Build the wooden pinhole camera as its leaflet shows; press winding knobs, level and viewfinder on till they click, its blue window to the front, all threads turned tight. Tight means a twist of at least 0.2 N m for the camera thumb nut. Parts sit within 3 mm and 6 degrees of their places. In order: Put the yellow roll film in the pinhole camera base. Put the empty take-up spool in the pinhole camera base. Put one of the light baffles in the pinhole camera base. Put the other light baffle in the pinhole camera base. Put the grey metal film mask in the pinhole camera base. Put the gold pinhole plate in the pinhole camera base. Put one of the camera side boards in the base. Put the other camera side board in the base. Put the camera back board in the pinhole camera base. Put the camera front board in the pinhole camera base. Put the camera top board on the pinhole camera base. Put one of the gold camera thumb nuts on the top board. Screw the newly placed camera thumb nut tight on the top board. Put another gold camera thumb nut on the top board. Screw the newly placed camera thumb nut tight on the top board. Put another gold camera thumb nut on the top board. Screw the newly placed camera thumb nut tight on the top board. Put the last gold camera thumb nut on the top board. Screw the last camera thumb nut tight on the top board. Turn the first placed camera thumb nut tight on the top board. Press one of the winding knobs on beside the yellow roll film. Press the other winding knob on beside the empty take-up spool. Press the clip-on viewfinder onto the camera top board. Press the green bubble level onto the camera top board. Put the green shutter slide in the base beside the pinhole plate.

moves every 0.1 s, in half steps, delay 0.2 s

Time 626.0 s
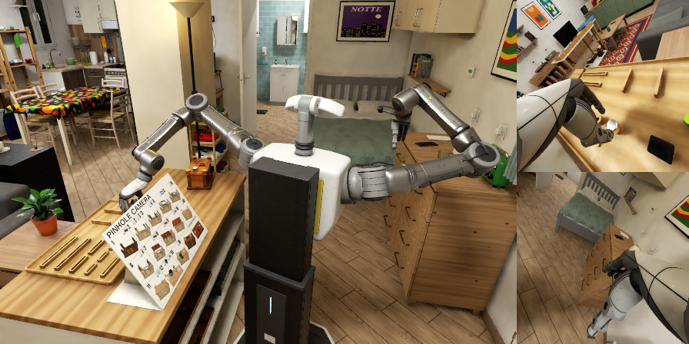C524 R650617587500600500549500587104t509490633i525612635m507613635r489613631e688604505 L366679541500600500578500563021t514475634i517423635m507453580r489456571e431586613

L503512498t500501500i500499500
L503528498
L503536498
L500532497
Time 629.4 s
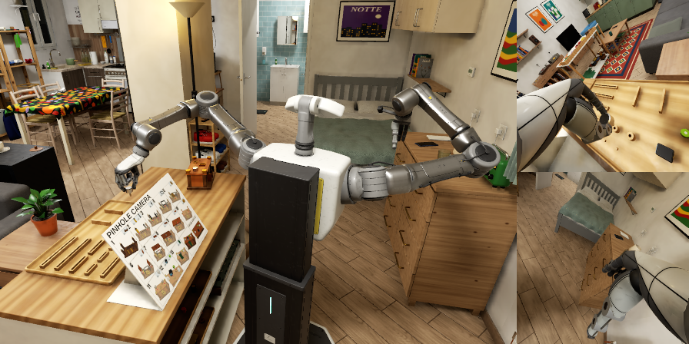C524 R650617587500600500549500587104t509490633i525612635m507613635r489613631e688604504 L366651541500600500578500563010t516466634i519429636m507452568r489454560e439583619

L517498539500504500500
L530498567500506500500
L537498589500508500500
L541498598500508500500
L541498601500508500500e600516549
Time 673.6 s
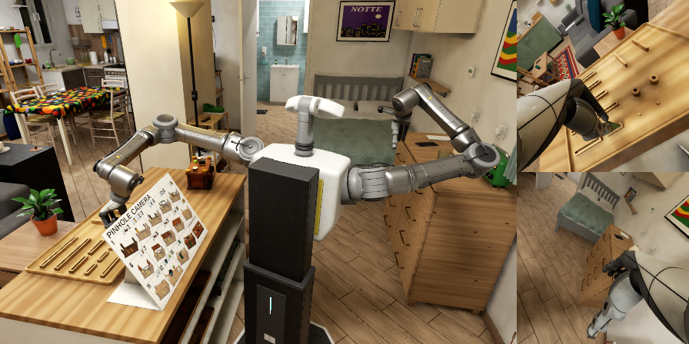C524 R651617587500600500549500587104t509490633i525612635m507613635r489613631e688604505 L371673501520598496596479481000t516463635i518443636m507453580r489456571e402597572

L500464497t501495498i501506498
L500438497t501483493i503520492m500500497r500500497
L500416497t503472487i506531484
L500402497t504469485i506533481m500500496r500500497
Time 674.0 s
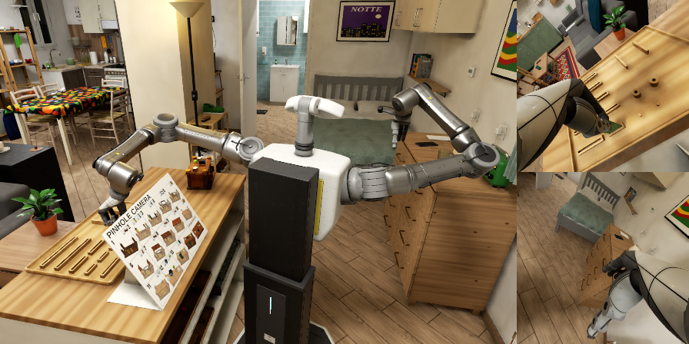C524 R650617587500600500549500587104t509490633i525612635m507613635r489613631e688604505 L370669501520598496596479481000t517460634i518444636m507453580r489456571e403596572

L500396497t504469485i505533481m500500497r500500497
L500404497t503469485i506532482m500500497r500500497
L500416497t504469485m500500497r500500497
L499442496t504469485m500500497r500499497
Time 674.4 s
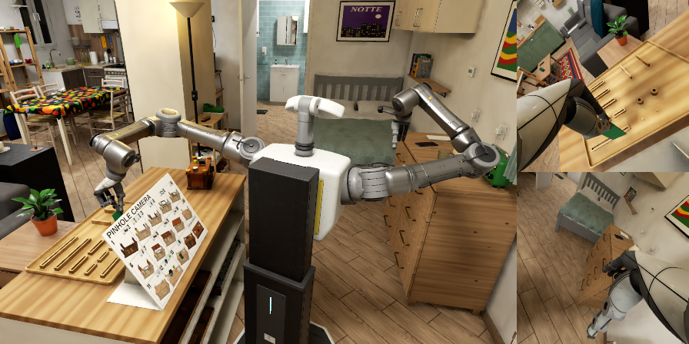C524 R651617587500600500549500587104t509490633i525612635m507613635r489613631e688604505 L371649501520598496596480481000t517459634i518447635m507453575r489456567e404592574

L499472496t504469485m500500497r500499497
Lt504469485m500500497r500499497
L500500497500500500500t503469485m500500497
Lt503469485m500499497r500499498
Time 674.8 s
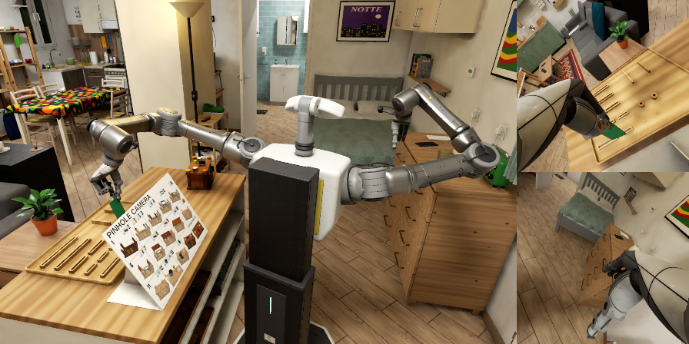C524 R651617587500600500549500587104t509490633i525612635m507613635r489613631e688604505 L370639501520598496596479481000t517458634i518446635m507453571r489455563e404591574

Lt503469485
L505500514t503469485m500499499r499498499
L514500544500498503500t503469485
L521498576497496507500t503469485
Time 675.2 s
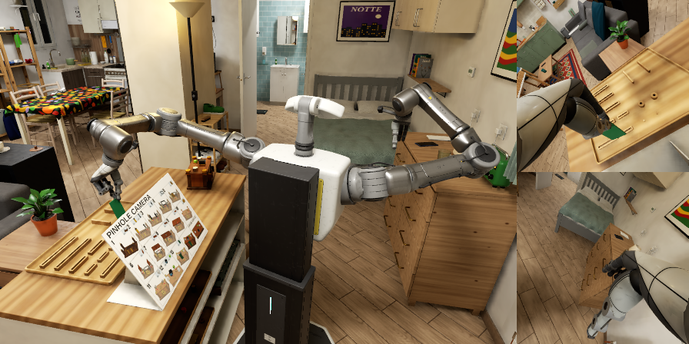C524 R651617587500600500549500587104t509490633i525612635m507613635r489613631e688604505 L371639501520598496596479481000t517458634i518446635m507452568r489454560e404591574

L528496600497496509500t503469485
L532496612497496509500t503469485
L533498614499496508500t503469485
L532498612499496508500t503469485
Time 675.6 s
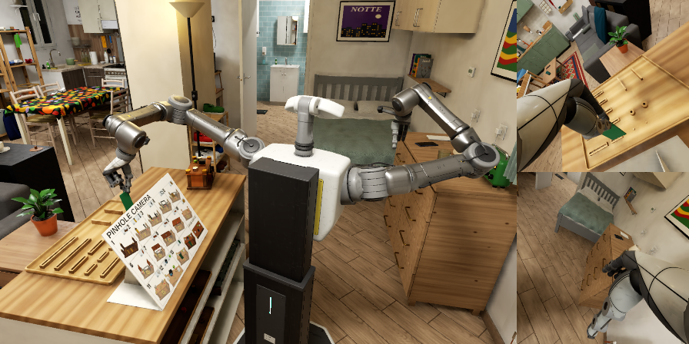C524 R651617587500600500549500587104t509490633i525612635m507613635r489613631e688604505 L375639518515599495597484484000t517458634i518446635m507451568r488453560e414581588

L531498610499494508500t503469485
L532496612499494508500t503469485
L535498612499496508500t503469485
L537498613498496511500t503469485
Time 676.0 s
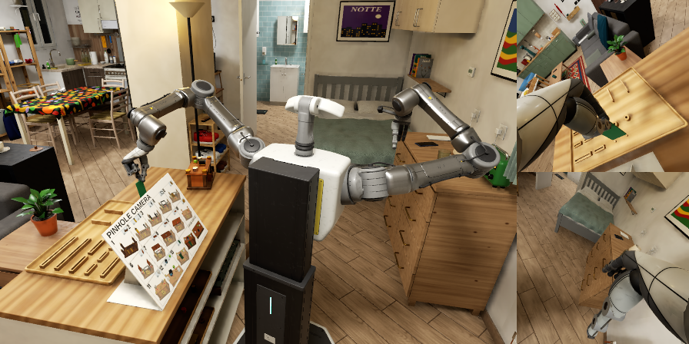C524 R651617587500600500549500587104t509490633i525612635m507613635r489613631e688604505 L381639541508599494599491488000t517458634i518446635m507451568r488453560e435569607

L539498612498496511500t503469485
L542498610499496508500t503469485
L542498610499496508500t503469485
L543498607499494508500t503469485
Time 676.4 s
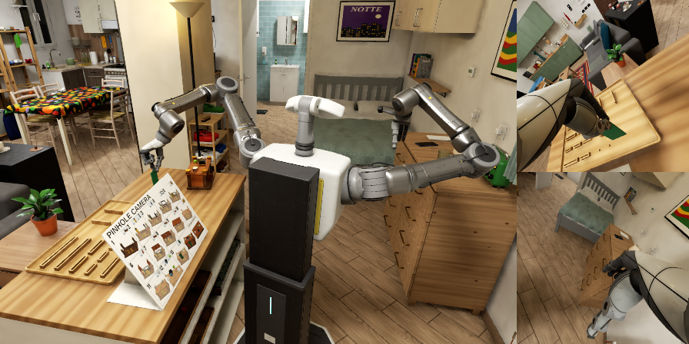C524 R651617587500600500549500587104t509490633i525612635m507613635r489613631e688604505 L389639565501600493600499491000t517458634i518446635m507451568r488453560e461568623

L546498607500494510500t503469485i507533481
L548498608500496510500t503469485
L550500607497496509500t503469485
L553500604497496509500t503469485
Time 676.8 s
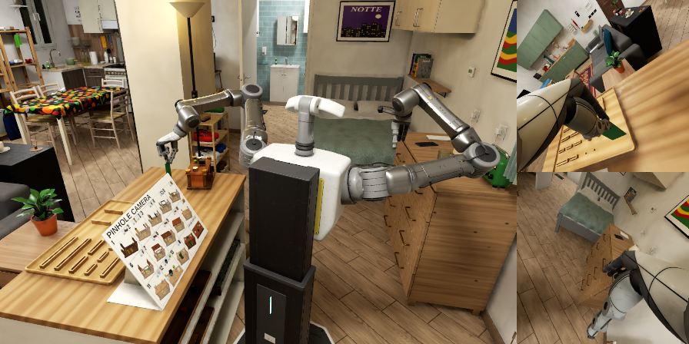C524 R651617587500600500549500587104t509490633i525612635m507613635r489613631e688604505 L398639587494599491600506495000t517459634i518446635m507451568r488453560e490577634

L555500603499496508500t503469485
L557500602499496508500t503469485
L557500602500494510500t503469485
L560500600500494510500t503469485e594594474
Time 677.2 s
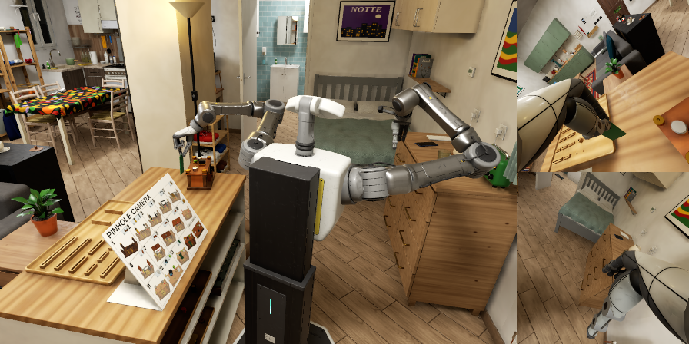C524 R651617587500600500549500587104t509490633i525612635m507613635r489613631e688604505 L409639609487599489599513498000t517459634i518446635m507451568r488453560e517596636

L561500601499496508500t503469485
L563500600499496508500t503469485
L560500600499494508500t503469485
L560500600500494510500t503469485e538564474
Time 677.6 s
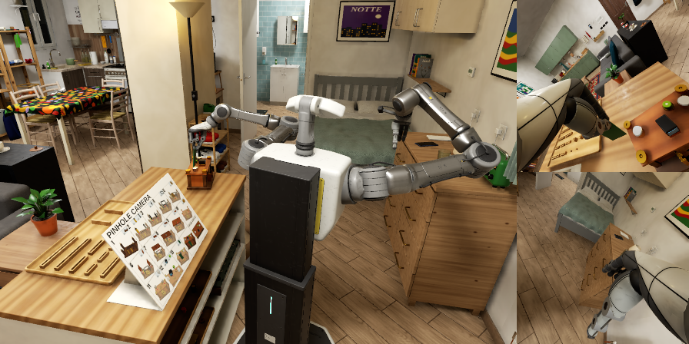C524 R651617587500600500549500587104t509490633i525612635m507613635r489613631e688604504 L421639630481597487598520501000t517459634i518446635m507451568r488453560e536615632

L560502600500496510500t503469485e530550477
L550520582500498507500t503469485
L531548551500498503500t503469485
L512568524t503469485
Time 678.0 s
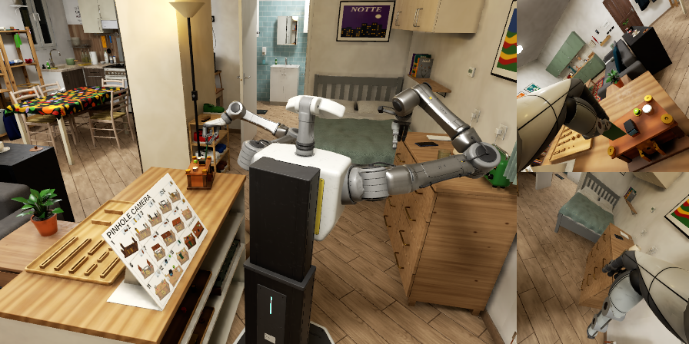C524 R651617587500600500549500587104t509490633i525612635m507613635r489613631e688604504 L434640650473595485596528505000t517459634i518446635m507451568r488453560e544629626

L500574507500500500500t503469485
L497562500t503469485
L498542497t503469485e505524489
L499522498t502469485
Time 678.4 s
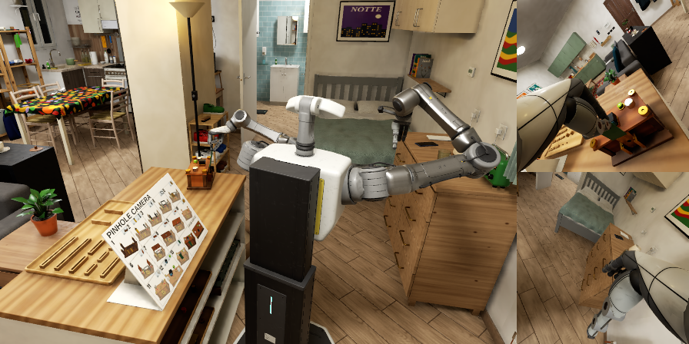C524 R651617587500600500549500587104t509490633i525612635m507613635r489613631e688604504 L437654655472595484596529505000t517459634i518446635m507451568r488453560e545640623

Lt502469485
Lt502469485
Lt502469485
Lt502469485
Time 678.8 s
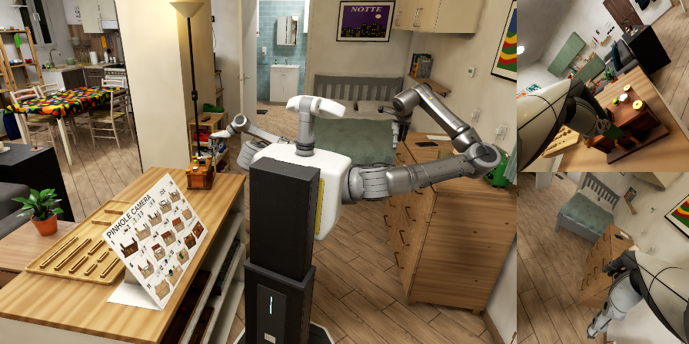C524 R651617587500600500549500587104t509490633i525612635m507613635r489613631e688604504 L437658655472595484596529505000t517459634i518446635m507451568r488453560e545643622

Lt502469485
Lt502469485
L496500498t502469485
Lt502469485
Lt502470485
Lt502470485
Lt502469486
Lt502469486
L497504500500502500500t502469485
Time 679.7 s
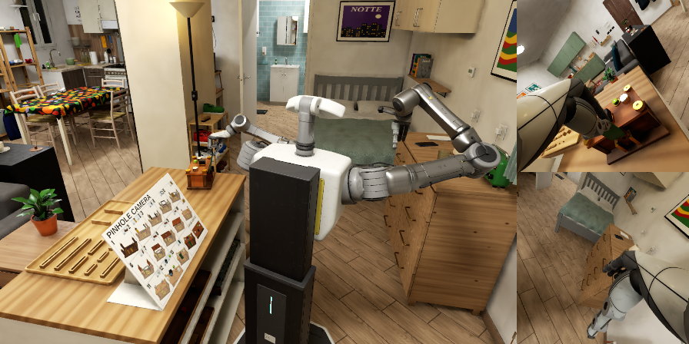C524 R651617587500600500549500587104t509490633i525612635m507613635r489613631e688604504 L437658655473595484596529505000t517459634i518446635m507451568r488453560e545643622

L497508500500504500500t502469485
L497508500497504500500t502469485
L500504500t502469485
L502502499t502469485
L504502499t502469485
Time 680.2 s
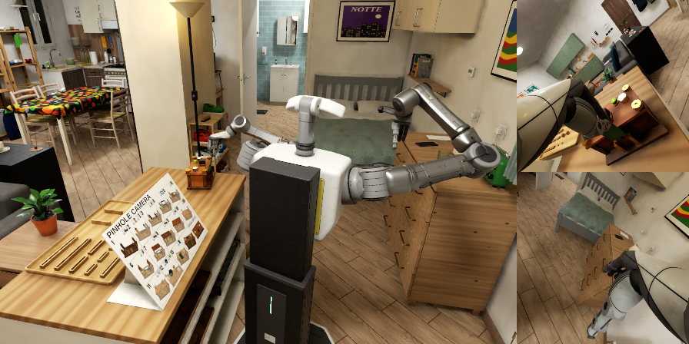C524 R651617587500600500549500587104t509490633i525612635m507613635r489613631e688604504 L436659655472595484596529503000t517459634i518446635m507451568r488453560e545644622

L504502499t502469485
L504502499t502469486
L502502499502500499500t502469486
L498502501503500498500t502469486
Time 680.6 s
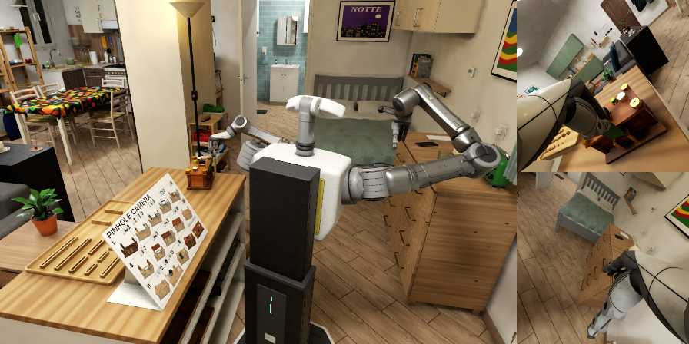C524 R651617587500600500549500587104t509490633i525612635m507613635r489613631e688604504 L437660656472595484596529503000t517459634i518446635m507451568r488453560e546644621

L497502500505500497500t502469485
L495502496506500498500t502469485
L494502492509498499500t502469485
L495502489509496499500t502469485
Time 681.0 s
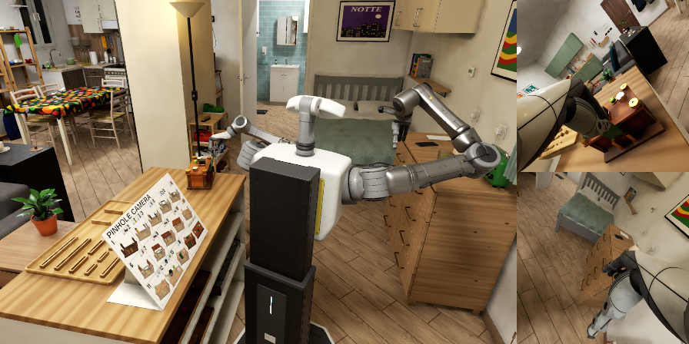C524 R651617587500600500549500587104t509490633i525612635m507613635r489613631e688604504 L438660656473595485596528503000t517459634i518447635m507451568r488453560e546644621

L496504491509492499500t502469486
L495504493509490499500t502469486
L493504493507492495500t502469486
L488504494506494491500t502469486
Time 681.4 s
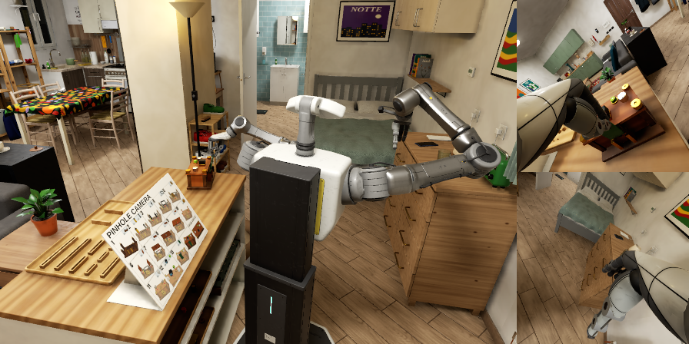C524 R651617587500600500549500587104t509490633i525612635m507613635r489613631e688604504 L437660655474596490596527508000t517459634i518446635m507451568r488453560e547643621

L485504493505496489500t502469485
L483506493504500488500t502469485
L483508493502502486500t502469485
L484510494502502486500t502469485
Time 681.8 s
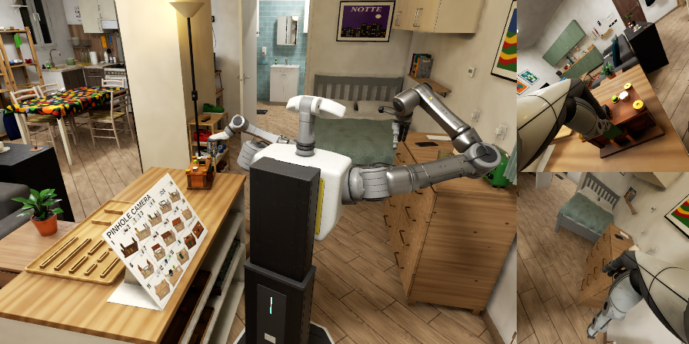C524 R651617587500600500549500587104t509490633i525612635m507613635r489613631e688604504 L436660654479597494597522513000t517459634i518447635m507451568r488453560e545641623

L501500502500500503500t501470486
Lt501470486
Lt501469486i507533481
Lt501469486
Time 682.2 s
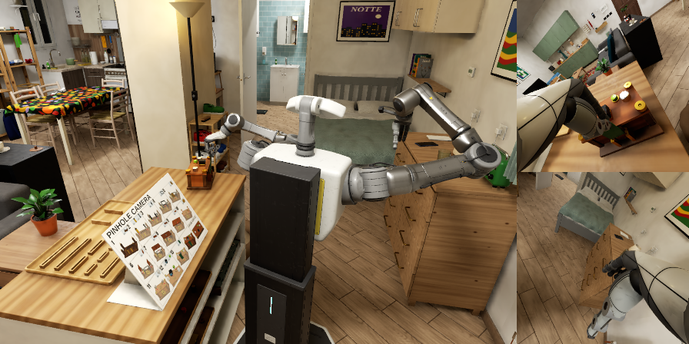C524 R651617587500600500549500587104t509490633i525612635m507613635r489613631e688604504 L435659653484599495598516512000t517459634i518446635m507451568r488453560e543637625

Lt501469486
Lt501469485
L497500500498500501500t501469485
L500496503495504503500t501469485
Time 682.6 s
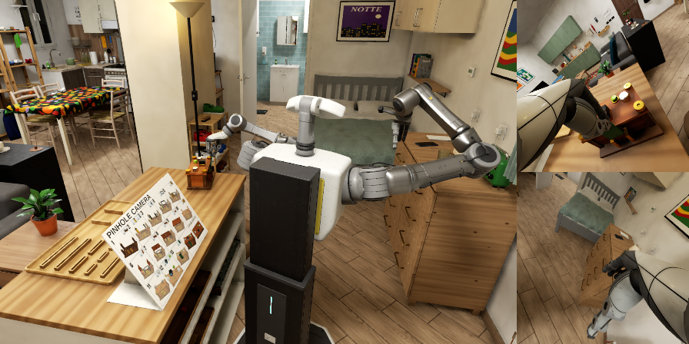C524 R651617587500600500549500587104t509490633i525612635m507613635r489613631e688604504 L436660654482598495597519512000t517459634i518447635m507451568r488453560e544639624

L502492506492510506500t501469485
L500492507489514508500t501469485
L501496504489512508500t501469485
L500498503t501469486
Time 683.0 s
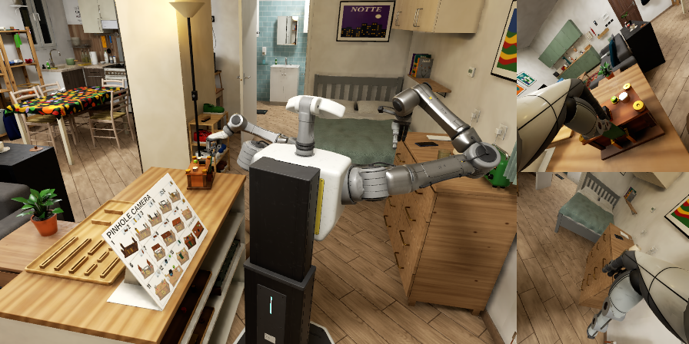C524 R651617587500600500549500587104t509490633i525612635m507613635r489613631e688604504 L436659654479597492597522509000t517459634i518447635m507451568r488453560e545640624

Lt501469486
Lt501469485
Lt501469485
L499500498499500498500t501469485
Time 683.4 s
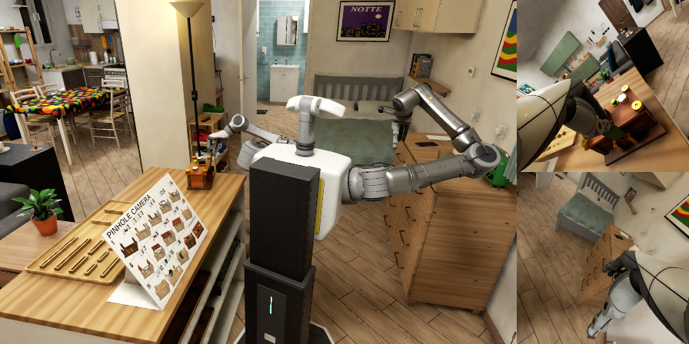C524 R651617587500600500549500587104t509490633i525612635m507613635r489613631e688604504 L436658655475596488597525502000t517459634i518447635m507451568r488453560e545641623

L500504500496502498500t501469485
L502506499494502499500t501469485
L502504499t501469486
L503502498t501469486
L503502498t501469486
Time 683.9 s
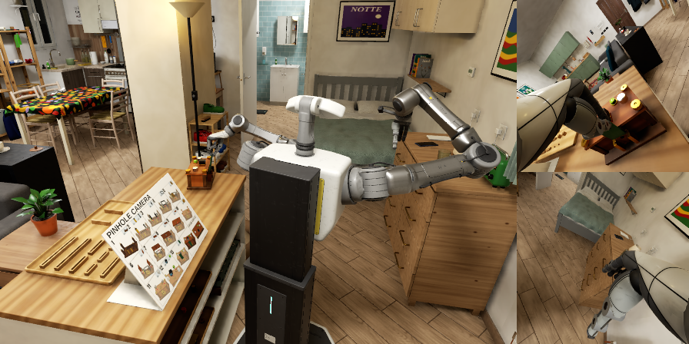C524 R651617587500600500549500587104t509490633i525612635m507613635r489613631e688604504 L436659655476596486597525501000t517459634i518447635m507451568r488453560e545642623

L503502498t501469485
L502502499t501469485
L502502499500500497500t501469485
L500502500t501469485
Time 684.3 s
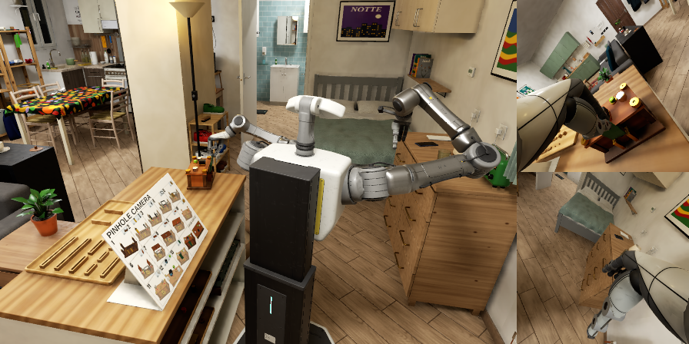C524 R651617587500600500549500587104t509490633i525612635m507613635r489613631e688604504 L437660655476596486597525501000t517459634i518447635m507451568r488453560e546642622

L497500500503500498500t501469486
L495500496508498497500t501469486
L495498493510498498500t501469486
L497498492509496499500t501469485
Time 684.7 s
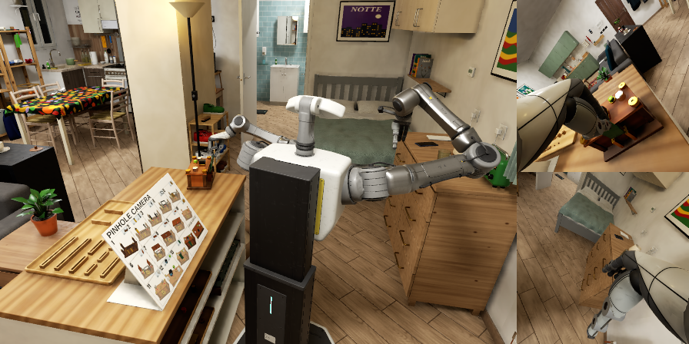C524 R651617587500600500549500587104t509490633i525612635m507613635r489613631e688604504 L437660656477596486597524501000t517459634i518447635m507451568r488453560e546642622

L499498491507492500500t501469485
L497500492507490500500t501469485
L494500492508492497500t501469485
L491500491507494493500t501469486
